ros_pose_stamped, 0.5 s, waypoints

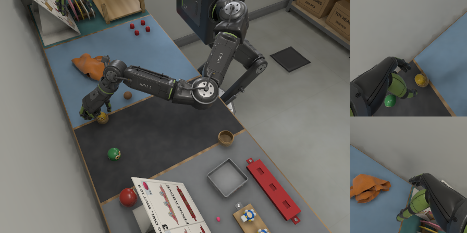R 531 -235 238, 0 0 -100, 100 0 0, 96, tips 15 -12 123, 21 106 124, 4 106 125, -13 107 122, -28 104 102. L 613 211 78, 0 0 -100, -100 9 0, 61, tips 15 -9 125, 24 -85 126, 6 -85 125, -10 -40 66, -21 -39 59. Base. Camera 589 827 851, -25 -50 -83, -89 45 -1
right_pose: {position: {x: 0.5309, y: -0.2345, z: 0.2378}, orientation: {x: -0.707, y: -0.707, z: 0.001, w: 0.001}}
right_gripper: {position: 0.0960}
right_thumb: {thumb_x: 0.0149, thumb_y: -0.0119, thumb_z: 0.1231}
right_index: {index_x: 0.0211, index_y: 0.1056, index_z: 0.1242}
right_middle: {middle_x: 0.0039, middle_y: 0.1062, middle_z: 0.1253}
right_ring: {ring_x: -0.0125, ring_y: 0.1067, ring_z: 0.1216}
right_little: {little_x: -0.0282, little_y: 0.1043, little_z: 0.1022}
left_pose: {position: {x: 0.6128, y: 0.2110, z: 0.0778}, orientation: {x: -0.673, y: 0.740, z: 0.000, w: 0.002}}
left_gripper: {position: 0.0612}
left_thumb: {thumb_x: 0.0148, thumb_y: -0.0089, thumb_z: 0.1248}
left_index: {index_x: 0.0239, index_y: -0.0849, index_z: 0.1257}
left_middle: {middle_x: 0.0062, middle_y: -0.0852, middle_z: 0.1255}
left_ring: {ring_x: -0.0100, ring_y: -0.0397, ring_z: 0.0661}
left_little: {little_x: -0.0214, little_y: -0.0388, little_z: 0.0594}
base: {forward: 0.0000, left: 0.0000, turn_left: 0.000}

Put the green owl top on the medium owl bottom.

right_pose: {position: {x: 0.5309, y: -0.2336, z: 0.2380}, orientation: {x: -0.707, y: -0.707, z: 0.001, w: 0.000}}
left_pose: {position: {x: 0.6211, y: 0.3653, z: 0.0661}, orientation: {x: -0.715, y: 0.699, z: 0.001, w: -0.001}}
left_gripper: {position: 0.0642}
left_thumb: {thumb_x: 0.0148, thumb_y: -0.0071, thumb_z: 0.1247}
left_index: {index_x: 0.0238, index_y: -0.0862, index_z: 0.1256}
left_middle: {middle_x: 0.0061, middle_y: -0.0866, middle_z: 0.1255}
left_ring: {ring_x: -0.0100, ring_y: -0.0397, ring_z: 0.0663}
left_little: {little_x: -0.0208, little_y: -0.0386, little_z: 0.0593}
base: {forward: -0.0001, left: 0.0001, turn_left: 0.000}
